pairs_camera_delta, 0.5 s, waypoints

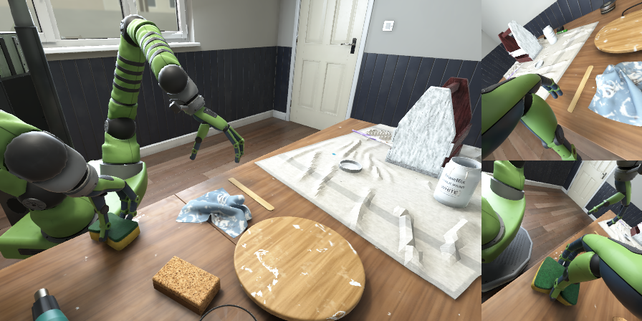R -291 151 602, -2 90 44, 41 -39 82, 45, tips 15 10 146, 23 70 144, 6 71 144. L -79 -11 801, -1 89 46, -100 -3 3, 118, tips 15 27 141, 23 -109 144, 6 -110 144. Camera 440, 1 -89 -46

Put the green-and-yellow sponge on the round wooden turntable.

R: position x=+35 y=-65 z=-43 rotation rx=+0.0 ry=+3.1 rz=+1.6 grip=-14 thumb thumb_x=+0 thumb_y=+3 thumb_z=+0 index index_x=-1 index_y=-1 index_z=+0 middle middle_x=+0 middle_y=-2 middle_z=-1 | L: position x=+3 y=+16 z=-27 rotation rx=+1.0 ry=+27.5 rz=+16.1 grip=-37 thumb thumb_x=+0 thumb_y=-18 thumb_z=+2 index index_x=+0 index_y=+24 index_z=+0 middle middle_x=+0 middle_y=+24 middle_z=+0
